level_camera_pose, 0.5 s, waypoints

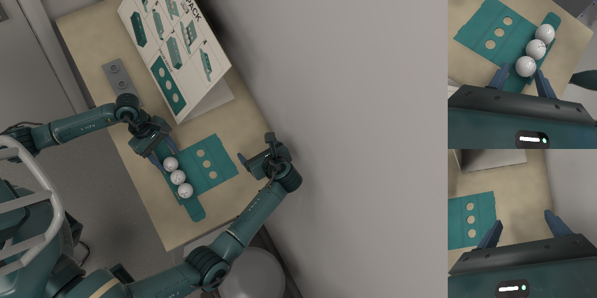R 209 1428 438, -26 77 59, 86 -10 51, 88. L -40 1446 409, 49 77 -41, -64 0 -77, 54. Base. Camera 1478, 8 95 29, 100 -8 0
R552857359474577559586490551088 L490862352549577459436500423054 B500500500

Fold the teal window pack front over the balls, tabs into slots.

L486861359551577462440500420026
